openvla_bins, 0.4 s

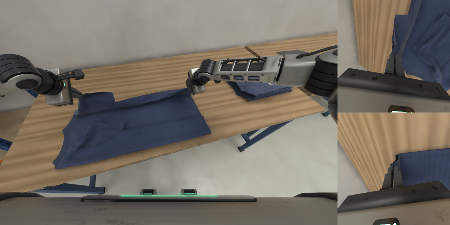R 114 -134 627, -13 9 99, 22 97 -6, 4. L -367 -71 467, -13 9 99, 18 98 -6, 2. Base. Head 0 54. Camera 1314, 0 -58 -81

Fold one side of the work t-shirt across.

131 137 126 140 126 130 0 134 154 121 139 126 135 13 128 128 128 128 128
